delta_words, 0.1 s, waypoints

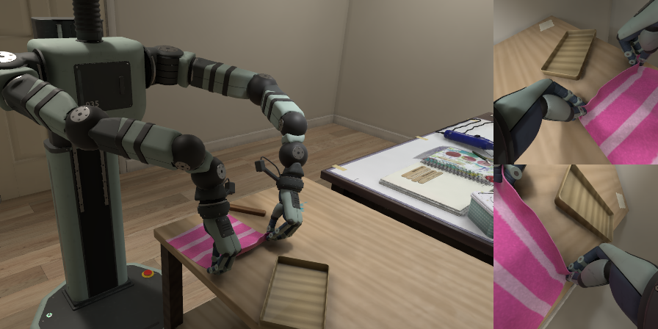R -34 529 689, -27 96 8, 68 25 -69, 0, tips 9 34 105, 19 38 104, 4 43 107, -10 38 103. L 82 521 799, -51 85 -6, -53 -26 81, 0, tips 12 -34 105, 18 -42 105, 2 -37 105, -11 -38 102. Camera 544, 2 39 92, 100 -5 0

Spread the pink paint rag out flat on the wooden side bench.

R right 13 up 1 away 3 tipaway 0t505523490i496490495m500490495r500500500 L right 12 away 4t503477490i498515493m502505497
